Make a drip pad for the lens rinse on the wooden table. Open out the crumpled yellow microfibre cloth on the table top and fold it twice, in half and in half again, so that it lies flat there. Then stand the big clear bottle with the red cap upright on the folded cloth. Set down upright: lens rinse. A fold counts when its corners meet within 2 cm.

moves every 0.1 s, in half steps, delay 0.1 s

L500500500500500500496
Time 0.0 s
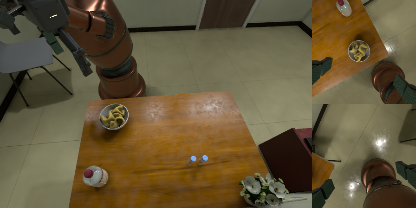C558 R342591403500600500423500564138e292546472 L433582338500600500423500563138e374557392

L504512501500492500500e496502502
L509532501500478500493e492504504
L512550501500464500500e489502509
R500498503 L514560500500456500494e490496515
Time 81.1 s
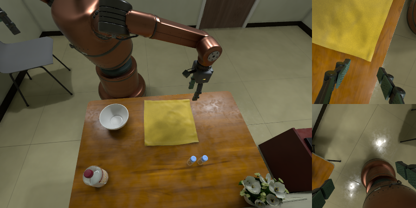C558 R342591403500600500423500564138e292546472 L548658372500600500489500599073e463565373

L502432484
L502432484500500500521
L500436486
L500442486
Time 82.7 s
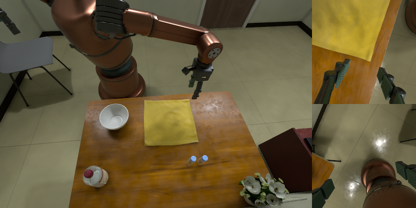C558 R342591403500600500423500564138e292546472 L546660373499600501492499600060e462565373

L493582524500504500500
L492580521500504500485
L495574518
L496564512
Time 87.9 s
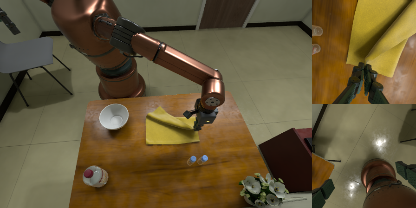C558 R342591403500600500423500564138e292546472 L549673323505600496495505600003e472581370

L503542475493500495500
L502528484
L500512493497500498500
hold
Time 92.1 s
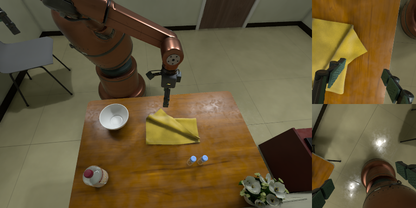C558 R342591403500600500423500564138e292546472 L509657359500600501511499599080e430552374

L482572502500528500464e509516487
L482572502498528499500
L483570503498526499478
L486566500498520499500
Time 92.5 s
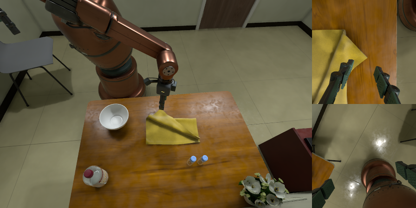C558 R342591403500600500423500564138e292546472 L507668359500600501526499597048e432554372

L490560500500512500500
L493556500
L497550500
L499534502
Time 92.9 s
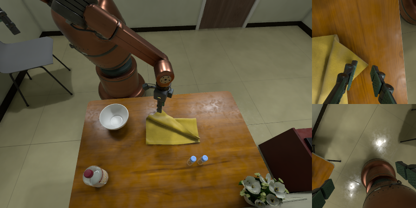C558 R342591403500600500423500564138e292546472 L505680359500600501535499594036e438556371

hold
hold
hold
L500506503500500500464
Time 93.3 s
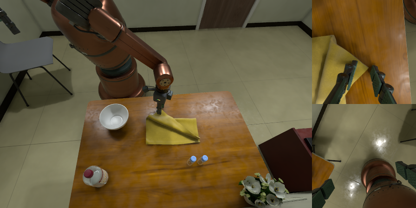C558 R341591403500600500423500564138e292546472 L504683359500600500535500594035e439557371

hold
hold
L500506503
L500504503503500500500
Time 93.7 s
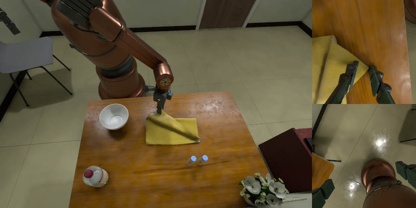C558 R341591403500600500423500564138e292546472 L504683359500600500535500594025e439556372

hold
hold
hold
hold
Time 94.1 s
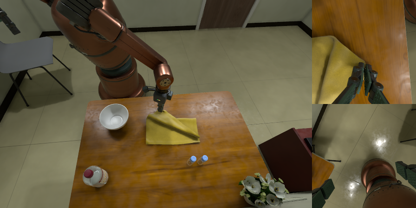C558 R342591403500600500423500564138e292546472 L505683359500600500535500594004e439557371

hold
hold
hold
L496484492
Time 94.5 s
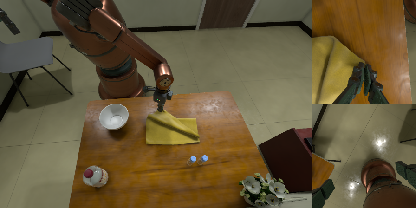C558 R342591403500600500423500564138e292546472 L505683359500600501535499594003e439557371

L492464480
L485438465
L481424455
L479422443
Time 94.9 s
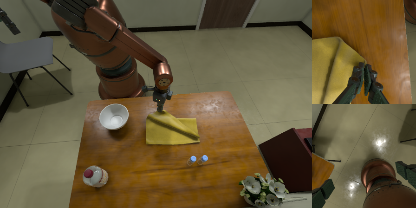C558 R342591403500600500423500564138e292546472 L503676355500600501535499594003e432555372

L475430435
L471444426
L467458418
L465482414
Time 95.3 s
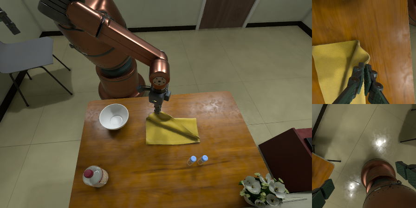C558 R342591403500600500423500564138e292546472 L499665344500600501535499594003e424556371

L465502414
L468520424
L476524437
L485518462
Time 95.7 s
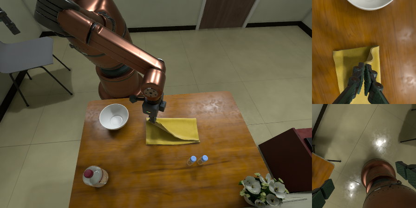C558 R342591403500600500423500564138e292546472 L493665330500600502535498594003e422561367

L493508483
L498502496
hold
hold
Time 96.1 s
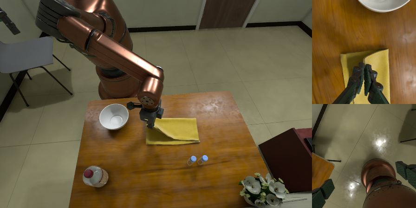C558 R342591403500600500423500564138e292546472 L492667326500600501535499594003e422562367

hold
L491512481
L482526463
L477542449
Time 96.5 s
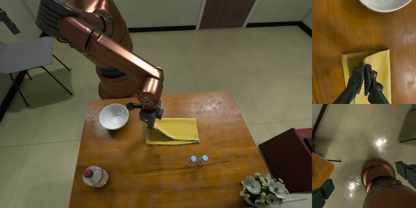C558 R342591403500600500423500564138e292546472 L490669323500600501535499594003e422564365

L477548449e507532480
L481550457
L484546467
L492534480
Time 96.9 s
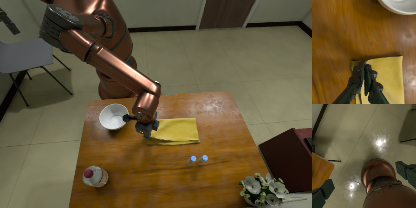C558 R342591403500600500423500564138e292545472 L487677316500600502535498594003e423569363

hold
hold
hold
hold
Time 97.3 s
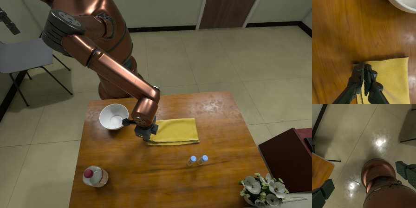C558 R342591403500600500423500564138e292545472 L486680314500600501535499594003e424571361

L499500502500500500523
L499498502
hold
hold
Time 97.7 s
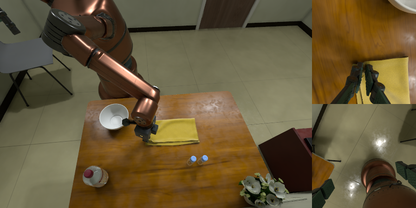C558 R342591403500600500423500564138e292545472 L486680314500600501535499594012e423571361

L500498500
hold
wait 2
L500494500500500500504
L500472500
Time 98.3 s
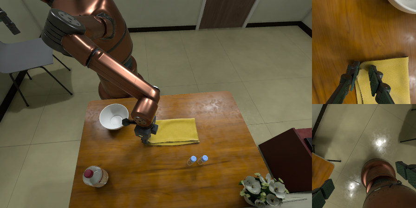C558 R342591403500600500423500564138e292545472 L486680314500600501535499594026e423571361

L502446501500500500508
L507430505500498500500
L514428508500494500506
L521440508500482500500
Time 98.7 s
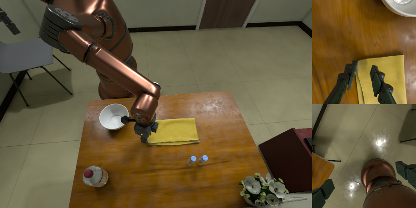C558 R342591403500600500423500564138e292545472 L487673314500600501535499594034e422568363

L526456508500468500508
L530468509500458500500
L534474511500454500508
L540474513500454500500
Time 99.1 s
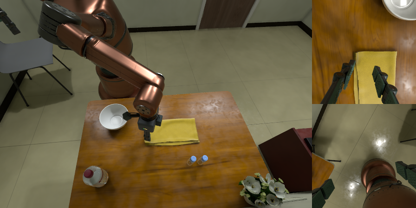C558 R342591403500600500423500564138e292545472 L491663316500600500516500599047e422568363

L541476514500454500508
L540476513500454500500
L540476513500454500508
L540476513500454500500
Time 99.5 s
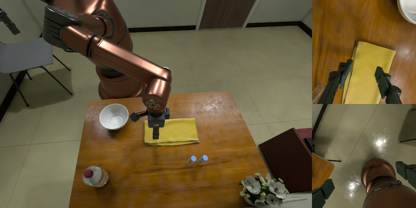C558 R342591403500600500423500564138e292545472 L498659318500600500488500599059e425570362

L542476513500454500508
L542476513500454500500
L542476513500454500508
L540476513500454500500e526506498
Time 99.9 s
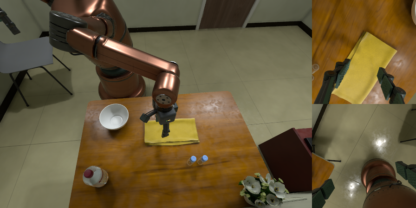C558 R342591403500600500423500564138e292545472 L505656320500600500465500594069e427571361

L541476514500454500508
L541476514500454500500
L541476514500454500508
L540476513500454500500
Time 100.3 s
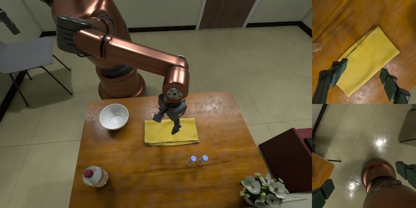C558 R342591403500600500423500564138e292546472 L512651322499600500438499578082e433573360

L540476513500454500508
L540476513500454500500
L541476514500454500508
L542478513500454500500
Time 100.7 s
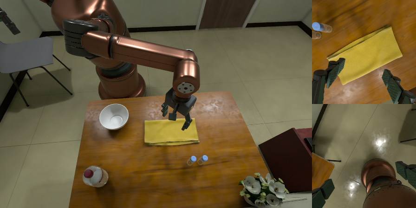C558 R342591403500600500423500564138e292546472 L519647324499600500418499558094e439576360

L541476514500454500508
L540476513500454500500
L540476513500454500508
L541476514500454500500
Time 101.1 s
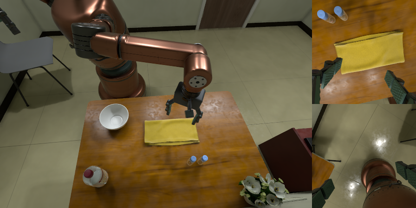C558 R342591403500600500423500564138e292546472 L526644326499600500407499536104e443577360

L542476513498454499507
L541476514498454499500
L537478514500458500500
L526484508500470500500
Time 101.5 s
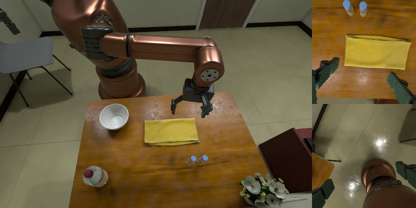C558 R342591403500600500423500564138e292546472 L534639329499600500400499505115e451579361

L514492505
hold
hold
hold
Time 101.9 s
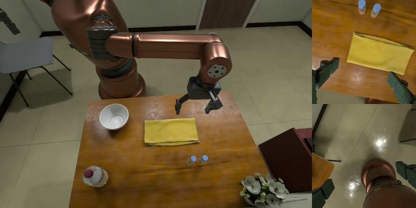C558 R342591403500600500423500564138e292546472 L536638330499600500400499496115e453580361

L507520500500500500490
L516542499500500500475
L524568497
L530580496500500500468
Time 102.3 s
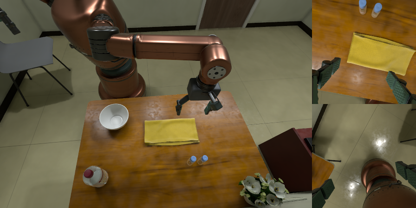C558 R342591403500600500423500564138e292546472 L537641329499600500400499496107e454581361

L532586496
L532586496498500499470
L534586497
L532586496498500499473
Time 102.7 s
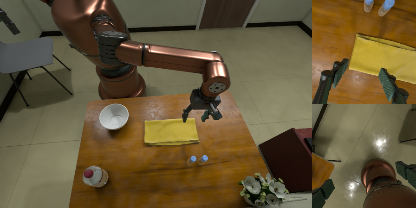C558 R342591403500600500423500564138e292546472 L542655329499600500400499496072e460585362

L531586495e544520514
L527582497498500499490e544522511
L521572498
L513562499
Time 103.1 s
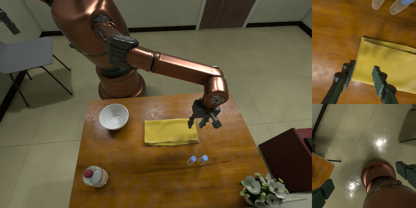C558 R342591403500600500423500564138e292546472 L548671328499600500400499496044e468590364

L507554500
L503546500
L502530501
L500514500
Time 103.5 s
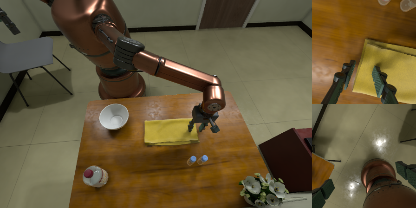C558 R342591403500600500423500564138e292546472 L550682328499600500400499496044e472593365

hold
hold
hold
L502506501501500498460
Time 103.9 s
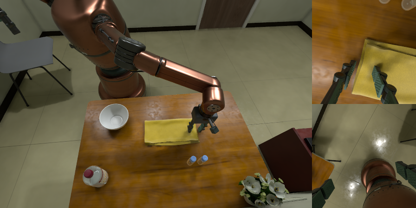C558 R341591403500600500423500564138e292546472 L549682328499600499400499496044e472594365

L502506501501500498460
L502506501501500498460
L503506502501500498462
hold
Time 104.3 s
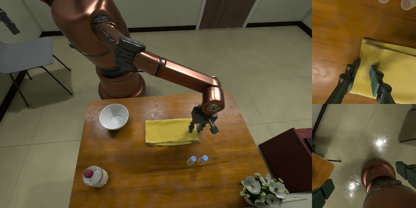C558 R341591403500600500423500564138e292546472 L549682328498600500400498496021e472594365

L502506501
hold
hold
hold
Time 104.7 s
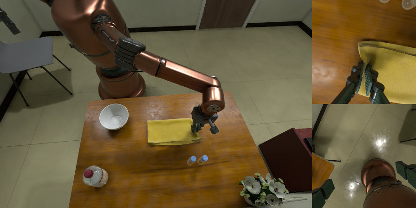C558 R341591403500600500423500564138e292546472 L549682328499600500400499496007e472594365

L503506500
hold
hold
hold
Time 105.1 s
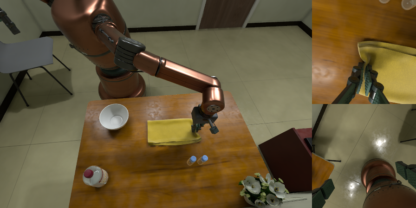C558 R341591403500600500423500564138e292546472 L549682328499600500400499496005e472594365

L487486501
L471464499
L450436499
L432418499500500500500
L421416498
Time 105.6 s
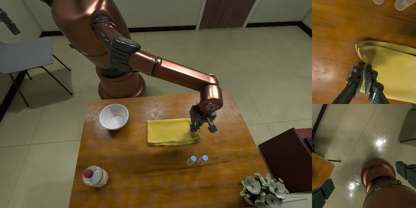C558 R342591403500600500423500563138e292546472 L546678327500600500400500496005e466591362

L412426497
L404440498
L396454498
L390478496e399468494
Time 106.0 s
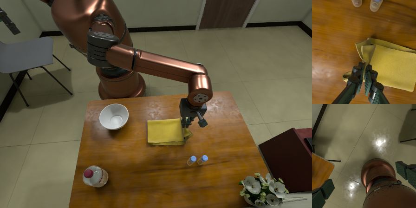C558 R342591403500600500423500564138e292546472 L531665327500600499400500496005e448584359

L390500496
L402520497
L418526498
L450522499
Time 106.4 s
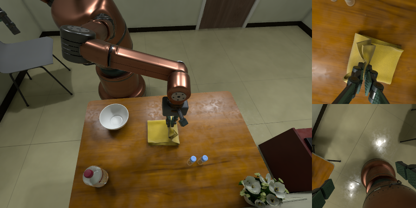C558 R342591403500600500423500564138e292546472 L511664326500600499400500496005e428579358

L476510500
hold
hold
hold
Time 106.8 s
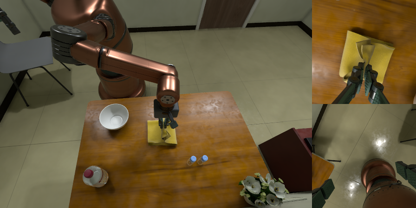C558 R342591403500600500423500564138e292546472 L506666326500600500400500496005e425579358

L481510499
L462522498
L446536496
L443542497
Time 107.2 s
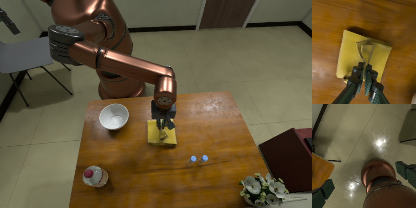C558 R342591403500600500423500564138e292546472 L503668325499600500400499496005e423579358

L451546497
L462544498
L477530498
hold
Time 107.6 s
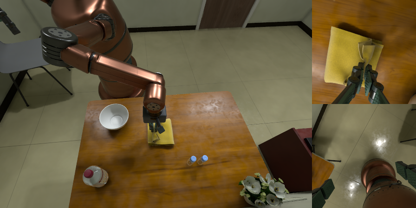C558 R342591403500600500423500564138e292546472 L495676325500600500400500496005e416582357

hold
hold
L500500500500500500525
hold
hold
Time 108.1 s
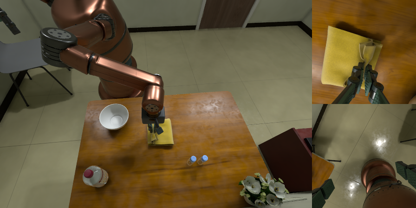C558 R342591403500600500423500563138e292546472 L494677325500600500400500496005e415582357

hold
hold
hold
hold
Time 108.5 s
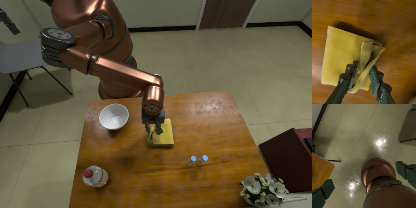C558 R342591403500600500423500564138e292546472 L494677325500600500400500496030e415582357

hold
L500496503
L500480503
L499458502500500500504
L501436498
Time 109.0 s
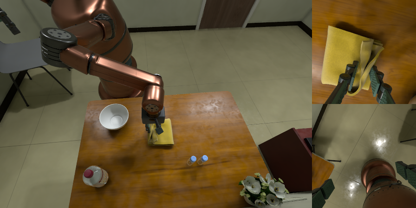C558 R342591403500600500423500564138e292546472 L494676325500600500400500496030e415582357

L502422497500500500518
L506426495e504470512
L509438494500500500527
L510450493
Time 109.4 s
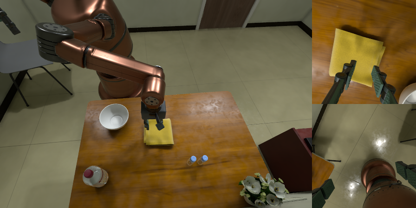C558 R342591403500600500423500564138e292546472 L494663324500600500400500496049e415577360

L511456491500500500526
L512456489
L512456489500500500524
L514456488
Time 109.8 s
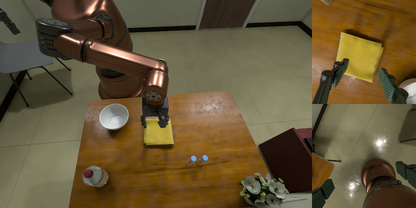C558 R342591403500600500423500564138e292546472 L496656323500600500400500496080e416575360

L514458488499500502526
L514458488
L512460489
L510468493500500500500
